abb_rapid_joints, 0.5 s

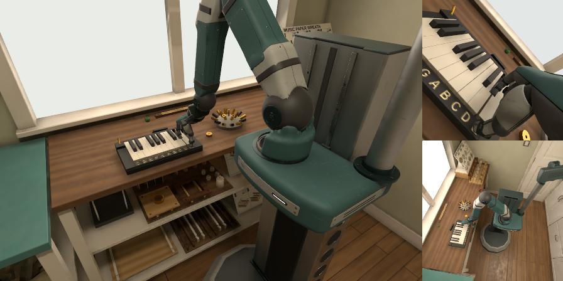R joints 81 33 137 -27 0, 138 -418 44, 0 1 -100, 14 -99 -1, 40, tips 15 9 124, 16 84 125, 6 43 70. Torso joints 648. Base. Camera 473 359 574, -43 -73 -54, -86 51 0
MoveAbsJ [81.5,32.9,137.4,-27.1,0.3], vmax, fine, tool0;
g_MoveTo 39.8;
Set_thumb [15.5,8.6,124.0];
Set_index [15.7,84.2,125.2];
Set_middle [6.3,42.5,70.4];
Set_torso [647.6];
Set_base [0.0,0.0,0.0];

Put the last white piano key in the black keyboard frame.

MoveAbsJ [81.4,29.0,136.8,-22.5,1.0], vmax, fine, tool0;
g_MoveTo 41.4;
Set_thumb [15.0,8.1,124.0];
Set_index [15.5,84.0,125.2];
Set_middle [6.3,43.7,73.8];
